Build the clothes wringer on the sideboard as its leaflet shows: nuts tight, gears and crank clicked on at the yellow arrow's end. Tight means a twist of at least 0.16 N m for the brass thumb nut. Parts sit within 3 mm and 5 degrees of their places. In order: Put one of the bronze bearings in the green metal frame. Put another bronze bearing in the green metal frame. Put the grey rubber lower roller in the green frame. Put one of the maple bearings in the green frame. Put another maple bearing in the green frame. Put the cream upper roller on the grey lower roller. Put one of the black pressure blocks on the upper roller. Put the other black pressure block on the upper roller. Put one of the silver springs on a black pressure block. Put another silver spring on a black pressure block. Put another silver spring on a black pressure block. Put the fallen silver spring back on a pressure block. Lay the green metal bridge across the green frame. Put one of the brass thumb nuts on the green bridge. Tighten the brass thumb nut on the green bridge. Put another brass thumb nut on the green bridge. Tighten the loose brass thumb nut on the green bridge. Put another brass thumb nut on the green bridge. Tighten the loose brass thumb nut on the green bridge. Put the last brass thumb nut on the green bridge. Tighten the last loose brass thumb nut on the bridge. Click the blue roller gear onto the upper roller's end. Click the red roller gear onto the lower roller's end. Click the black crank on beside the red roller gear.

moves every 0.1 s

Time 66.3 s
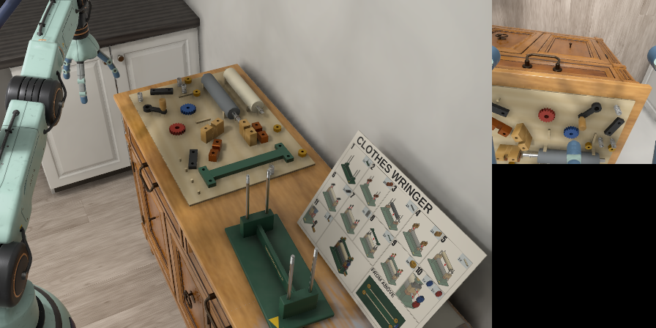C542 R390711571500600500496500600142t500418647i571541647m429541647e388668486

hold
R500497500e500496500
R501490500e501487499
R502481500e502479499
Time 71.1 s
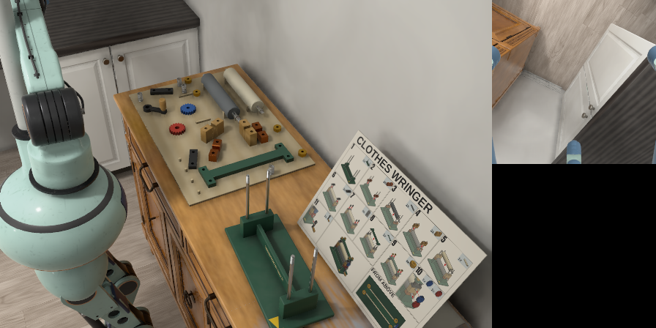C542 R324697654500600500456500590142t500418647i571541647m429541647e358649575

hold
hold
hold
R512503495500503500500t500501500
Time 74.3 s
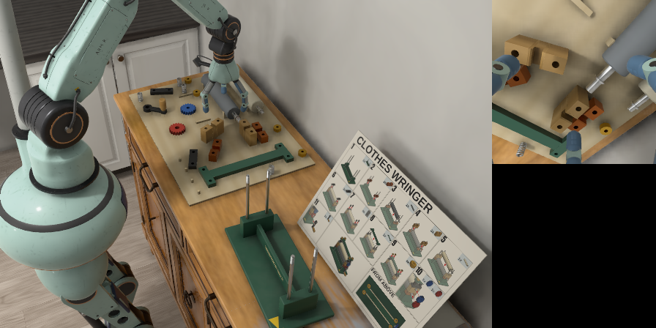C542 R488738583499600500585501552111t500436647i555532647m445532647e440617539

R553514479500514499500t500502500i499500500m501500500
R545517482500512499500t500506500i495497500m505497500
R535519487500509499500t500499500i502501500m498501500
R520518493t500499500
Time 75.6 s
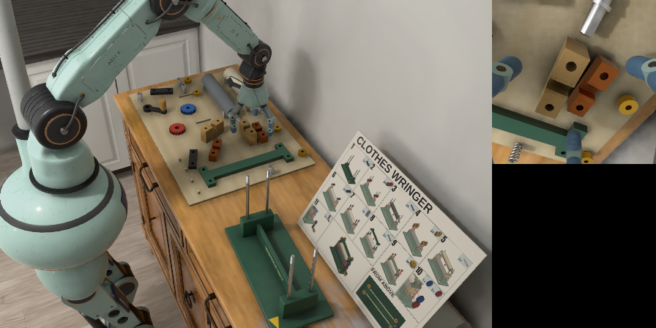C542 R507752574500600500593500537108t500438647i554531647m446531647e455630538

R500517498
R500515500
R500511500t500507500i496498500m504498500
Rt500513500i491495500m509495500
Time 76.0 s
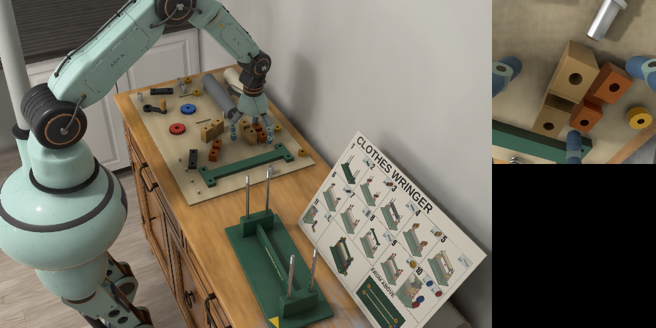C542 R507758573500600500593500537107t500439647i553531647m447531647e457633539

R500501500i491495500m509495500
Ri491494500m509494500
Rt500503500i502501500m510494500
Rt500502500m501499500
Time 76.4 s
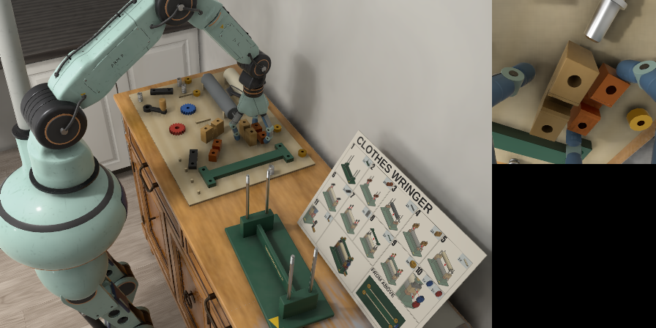C542 R507759573500600500593500537087t500451647i547526647m455525647e457634539

Rt500503500m499501500
Rt500504500
Rt500505500
Rt500505500
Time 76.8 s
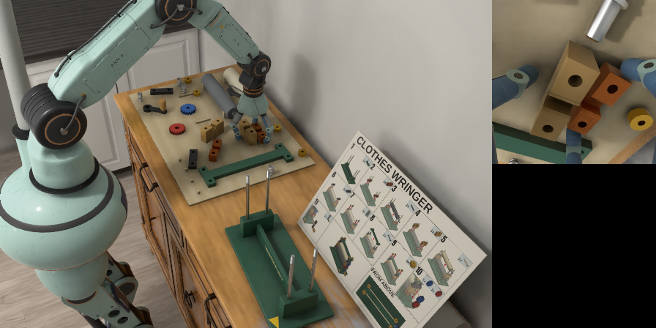C542 R507759573500600500593500537087t500455647i550529647m455526647e457634539

Rt500501500i498499500m502499500
Rt500504499i493496500m508496499
Rt500502500i492496500m509495500
Rt500501500i500500499m500500499
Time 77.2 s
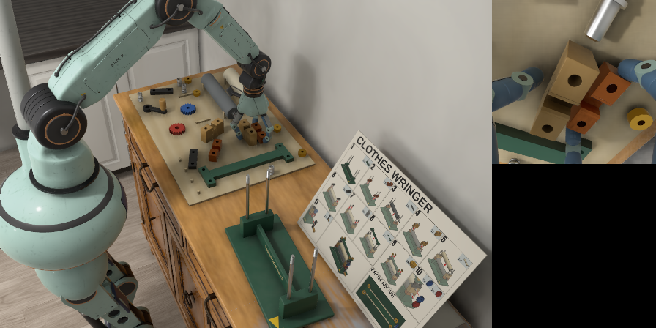C542 R507759573500600500593500537080t500459646i548527647m457523647e457634539

Rt500503500i496498500m505498500
Rt500507498i490495499m510496498
Rt500510498i486493499m514493498
Rt500507498
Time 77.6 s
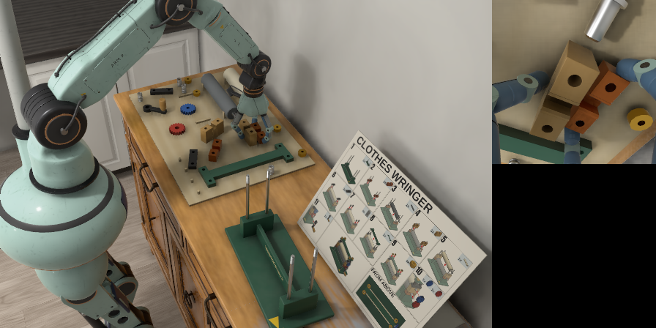C542 R507759573500600500593500537073t500467645i547524647m458521646e457634539

hold
Rt500501500
hold
hold
R500491500
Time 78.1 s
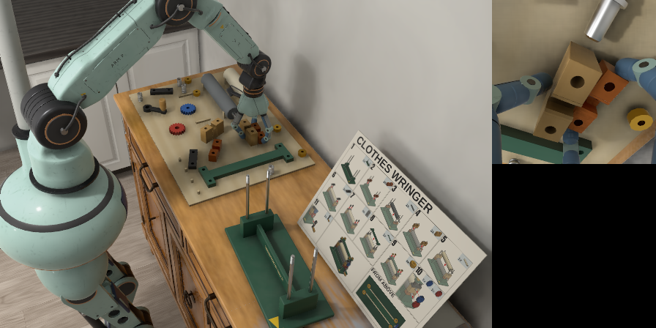C542 R507758573500600500593500537071t500468645i547524647m458519646e457634539

R500481500
R500466500
R500453499
R499443496500501500500
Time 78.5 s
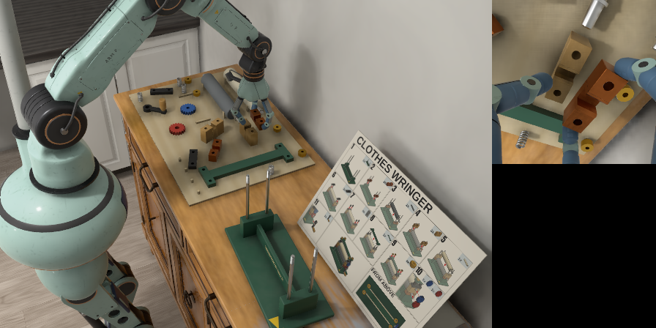C542 R507742573500600500593500536071t500468645i547523647m458519646e452626536

R498443488500503500500
R498449474500507500500
R497460459500511501500
R497472447500515501500
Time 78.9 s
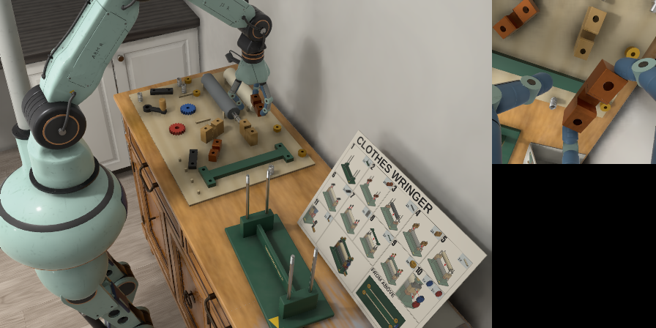C542 R506722559500600501597500524071t500468645i547523647m458519646e444613525

R497480441499517500500
R497482439499517500500
R497482440499517500500
R497483439499517501500
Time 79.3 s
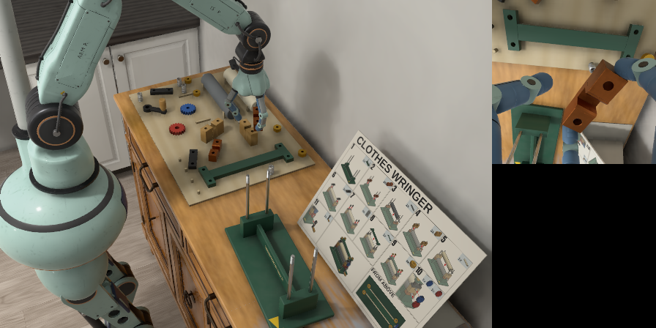C542 R504715533500600500600500499071t500468645i547523647m458519646e437604512

R497485437499517501500
R497487437499517500500
R497487437499517500500
R500486438499518500500
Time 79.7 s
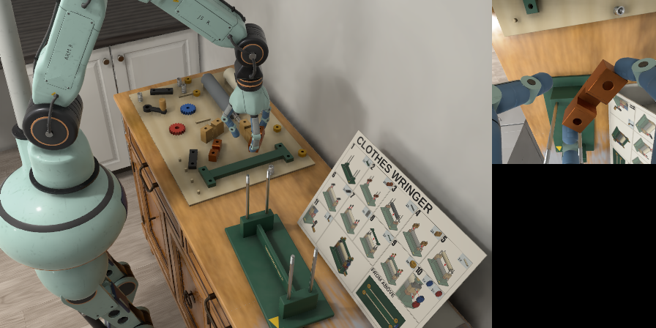C542 R503709506500600501596501473071t500468645i547523647m458519646e431600502

R505486439499518500500
R510487439499519500500
R514489440499519500500
R516491440499519500500
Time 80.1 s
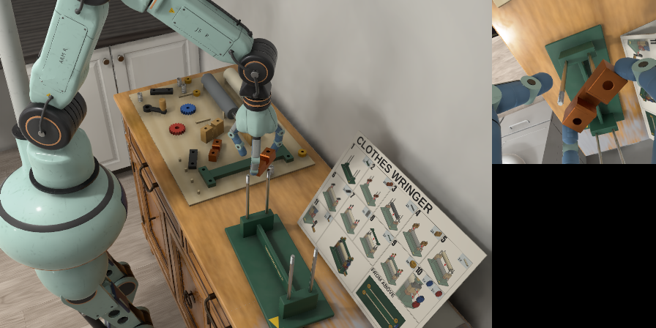C542 R507704479499600501585501447071t500468645i547523647m458519646e431600493

R519492440499519500500
R523493442499520500500
R525494443499520500500
R525494443499520499500
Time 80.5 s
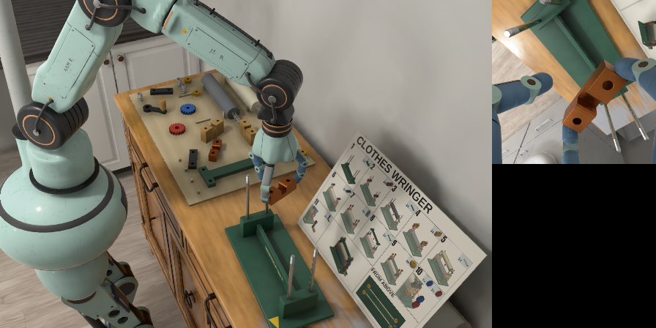C542 R517701454499600501566501425071t500468645i547523647m458519646e440605483

R524493442499520499500
R524493442499519499500
R523495445499518500500
R518501454499515500500
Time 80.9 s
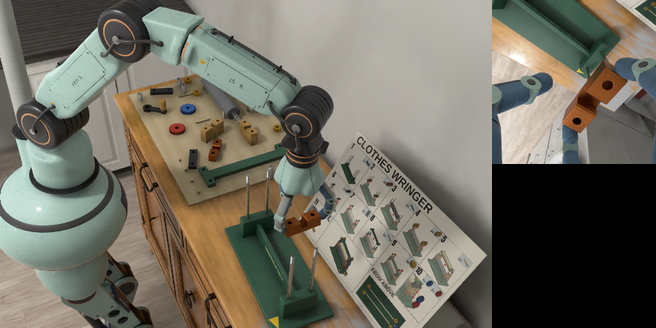C542 R527698430499600501542502409071t500468645i547523647m458519646e451616470

R512507466499511499500
R506511482499506499500
R502512494
R500507499499501499500
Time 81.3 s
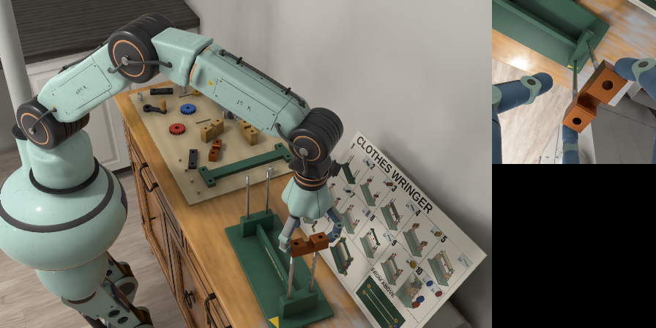C542 R529703422499600501535501406071t500468645i547523647m458519646e455623464

hold
hold
hold
R498499500506498502500
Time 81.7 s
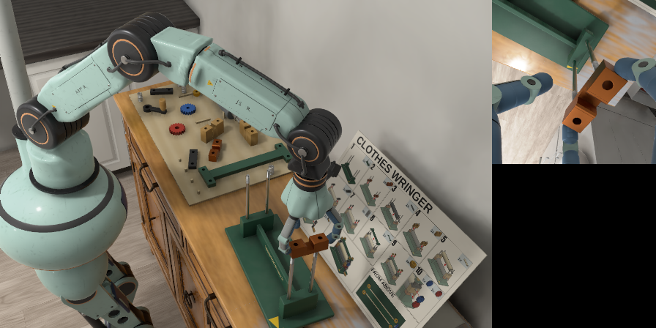C542 R529703423500600502535502406071t500468645i547523647m458519646e455623464

R496500499512497504500
R497503497510498504500
R498506498505499502500
R499507500
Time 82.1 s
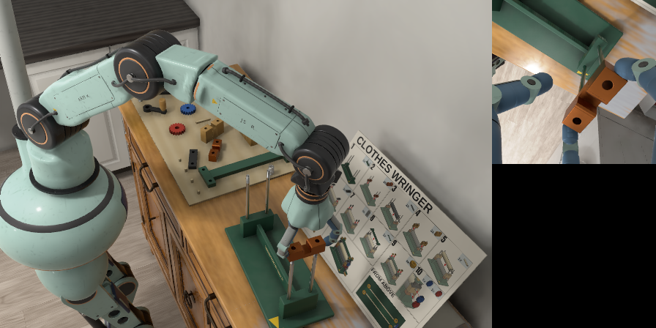C542 R528705422495599514537514408071t500468645i547523647m458519646e457629459

R499505500
R499503500
hold
hold
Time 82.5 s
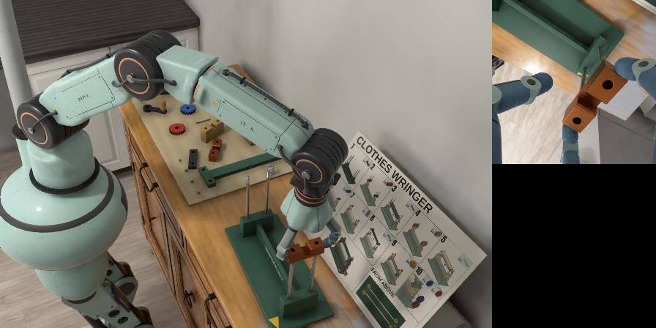C542 R527707422495599514537514408071t500468645i548523647m458519646e458629459

hold
R500505499501500500500
R501511498502500501500
R501512498
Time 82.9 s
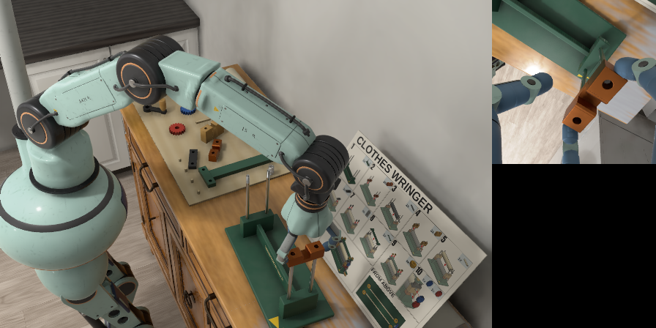C542 R528710422494599515537516408071t500468645i547523647m458518646e459631458

R500508499
R500506500
R500505500t500499500i488498500m512499499
R500505500m511500499
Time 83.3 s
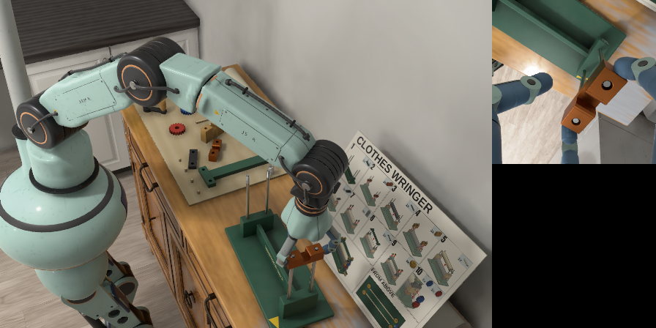C542 R528712422495599515537516408070t500468645i548522646m459517646e459632457

Rt500491502i488497500m505501500
Rt500491502i486497500m506501501
Ri483496500m507501501
Ri482496499m509501500
R499501501i480496499m511501500
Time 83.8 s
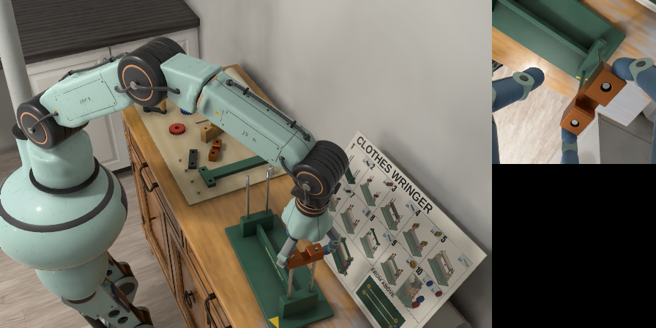C542 R528712422495599515537516408076t500459647i546521647m457518647e459632457

R499499501i479496498m512501499
Ri477495498m513501499
R500501500i475495497m515501499
Ri473495496m516501498
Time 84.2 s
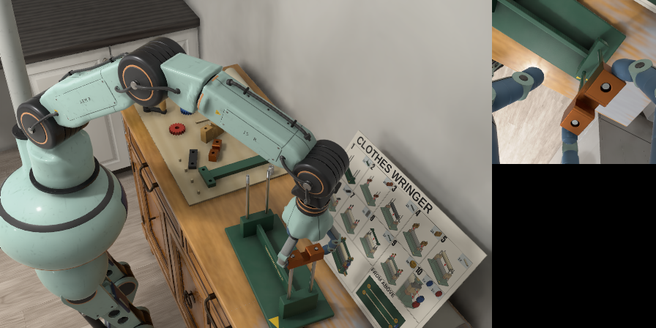C542 R528712422495599515537516408076t500459647i545522647m456519647e459632457

R498502500i472495496m518501498
R497502500i471495495m520500497
R496503500i469494494m521500497
R498503500i468494494m522500497
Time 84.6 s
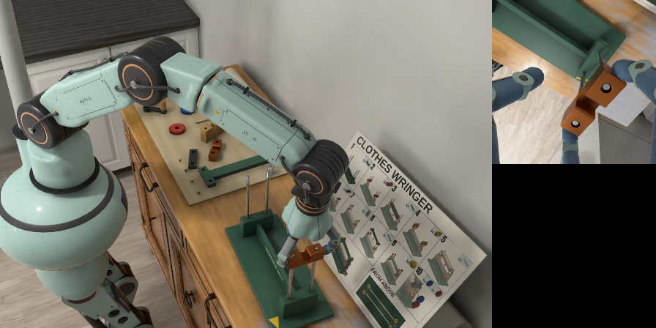C542 R528712422495599515537516408077t500459647i545522647m457520647e459631458

R499503500i466493493m523500496
Ri465493492m525500496
R498504499i463493491m526500495
Ri462492491m527500495
R498504498i461492490m529500495
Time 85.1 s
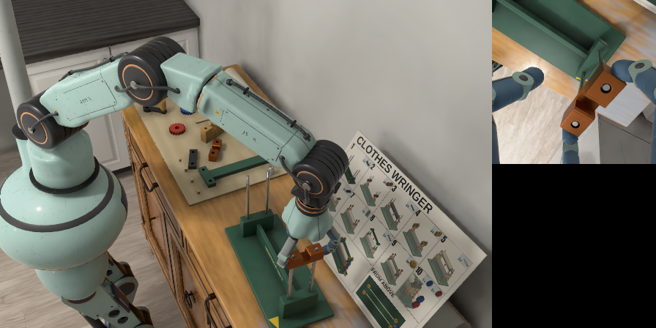C542 R528712422495599515537516408076t500459647i544522647m457520647e459631458

Ri459492489m530500494
R498504499i458492488m531500494
R498505500i457492487m532500493
R498506499i455491487m533500493
Ri454491486m535500492
Ri453491485m536500492
Ri452491484m537500491
Rm538500491
Ri451492484m539500490
Rm540499489
Rm541499489
Ri451493484m543499488
hold
Ri450494483m544499487
R499505499m545499486
R499502500m547499486
R500500500500501501500i449495483m548499485
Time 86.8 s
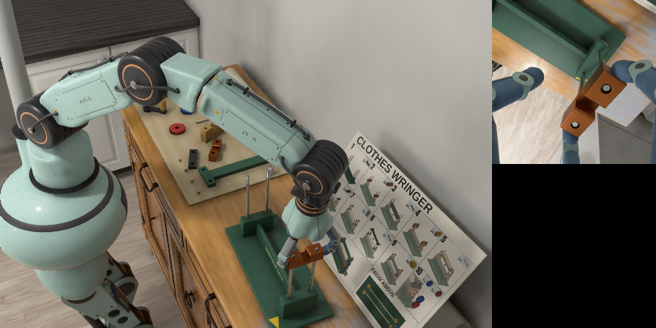C542 R528712422495599515537515408076t500459647i544522647m457520647e459631458

R501501499m549499484
R501502498m550499483
R500502499i449495483m551498483
R498503500m551499482
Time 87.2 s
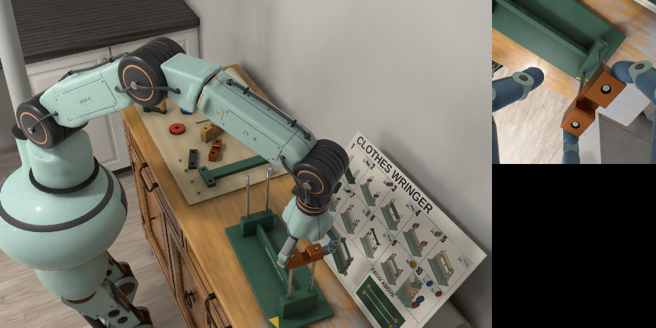C542 R528712422495599515536515408076t500459647i544523647m457521647e459632458

R497503500i449496483m552499482
R497503500i448495482m552499482
R500504501i448495482m551499482
R502504501
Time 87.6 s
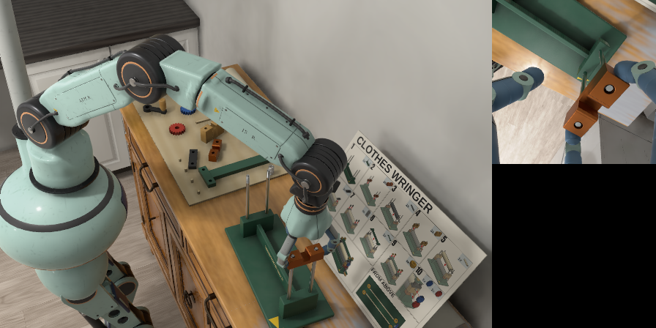C542 R528712423495599514536515408078t500459647i544525647m458523647e459631458

R501505499m551498481
R500505497i448494482
R499505495m552499481
hold
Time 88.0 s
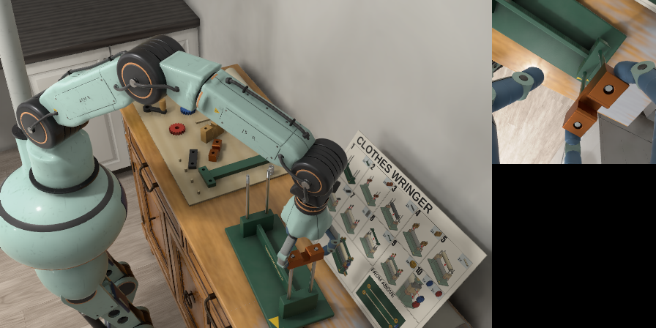C542 R528712423495599514536515408077t500459647i545525647m458522647e459631458

R500505497i447495482
R500506498m552500481
hold
R500507498
Rm552501481
R500507498501500501500
Ri447495482
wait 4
Ri447496482
hold
hold
R500503498
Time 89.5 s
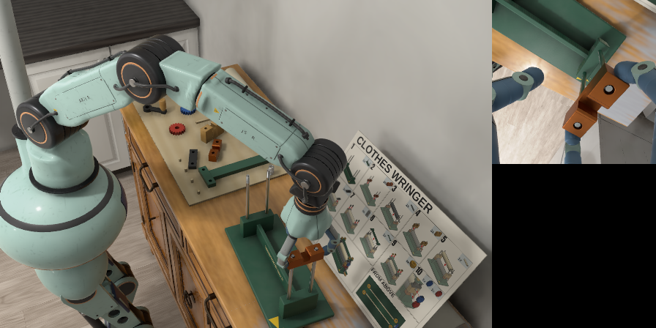C542 R528712423495599514536515408077t500459647i544525647m458523647e459631458

R501500498500500501500
R502501497
R503502497500500500500
R501503498
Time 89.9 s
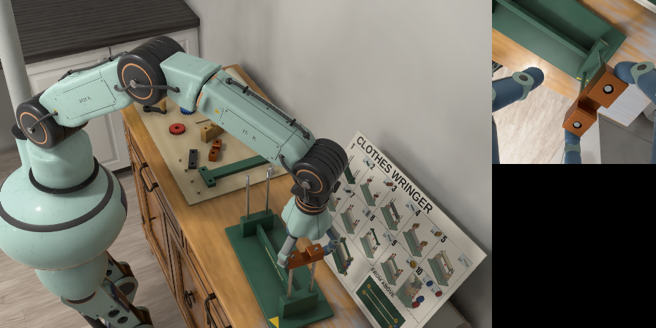C542 R528712423495599514536515408077t500459647i544525647m458522647e459631458

R499503498i447496481
R498501499
R497500499
R499500500
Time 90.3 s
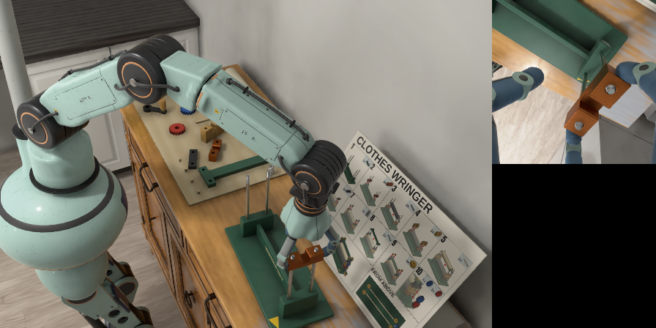C542 R527713423495599515537515408078t500459647i545527647m458524647e459631458

R502500500
R502500498m552499481
R500500496
R499500495
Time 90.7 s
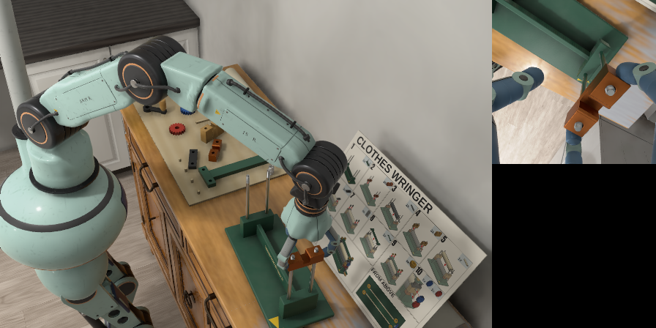C542 R528713423495599515537516408079t500459647i545527647m458524647e459631458

R499500494i447493482
R500500496
R501500497
R501501497
R501502497
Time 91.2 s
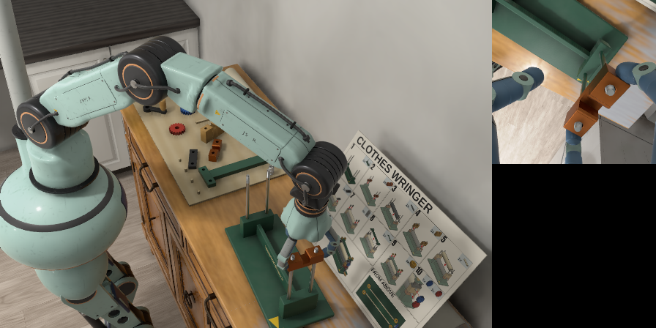C542 R528714423495599515537516408078t500459647i545527647m458524647e459631458

hold
Ri447493482
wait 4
Ri448492482
hold
hold
R501510499492501497500
R501521500485501495500
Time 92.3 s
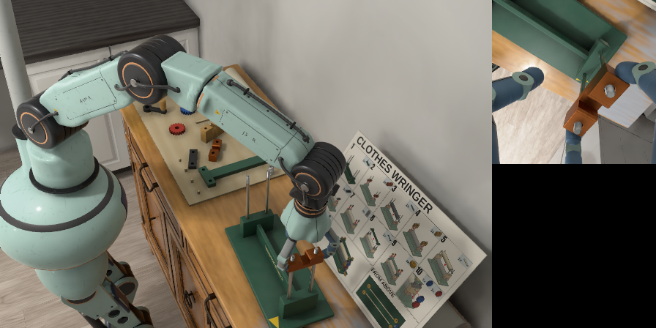C542 R528716423496599511536511407078t500459647i545526647m458524647e459630459

R500527501482501494500
R500529501481501493500
R501529501482501493500
R501527500484501493500
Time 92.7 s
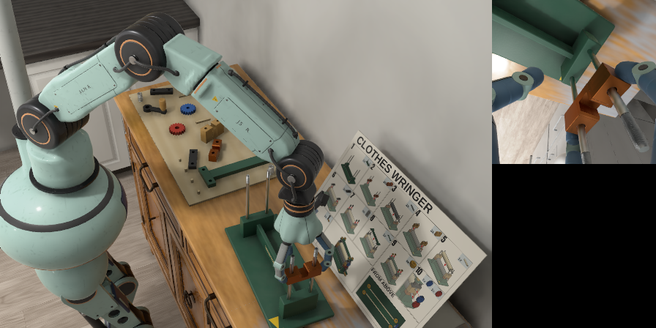C542 R528728423505599485535484408078t500459647i545526647m458524647e457624467

R501526500489501495500
R500525499
R500525498
R501524498
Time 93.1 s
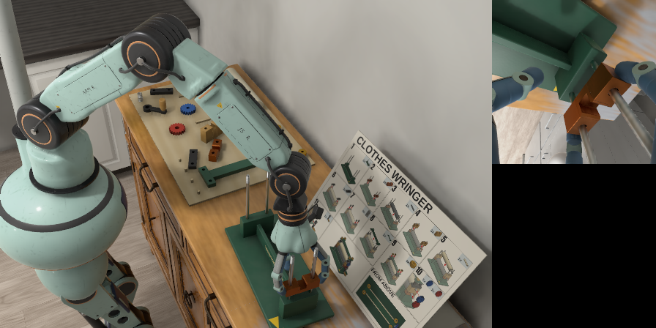C542 R528740423509597476533475409078t500459647i545526647m458525647e460626468

R501518498
R501512499
R501506499
hold
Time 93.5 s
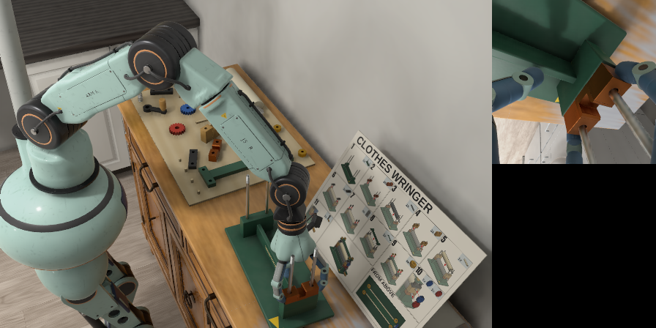C542 R528745423509597476533474409078t500459647i545526647m458525647e462629468

Rm552498481
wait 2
Rt500496500i450495484m549500483
Rt500482500i459502490m540508489
R501501498t500479500i464505493m535511492
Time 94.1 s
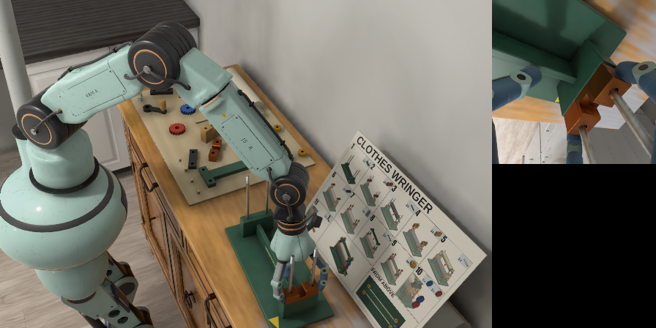C542 R528745424509597476533474409083t500454647i545526647m458525647e462629468

Ri465506493m533512492
R501501497i467506494m531511493
Ri469506495m529511494
Ri471506495m527511494
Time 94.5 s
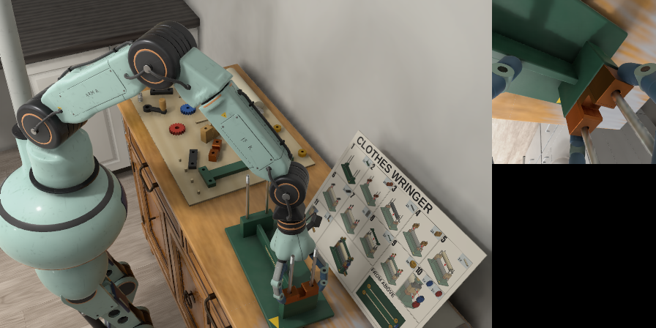C542 R528746424509597476533474409097t500438647i545529647m457532647e462629468

Ri472507496m526511494
Ri474507497m524509495
Ri476507497m523508496
Ri478507497m517502497
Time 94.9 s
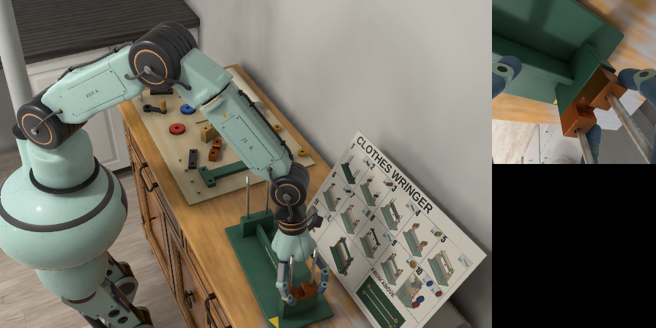C542 R529746423509597476534474410093t500437647i539533647m474541644e462630468

Ri486505498m481495503
Ri490504498m473496503
Ri493504499m471495502
Ri496503499m479497499
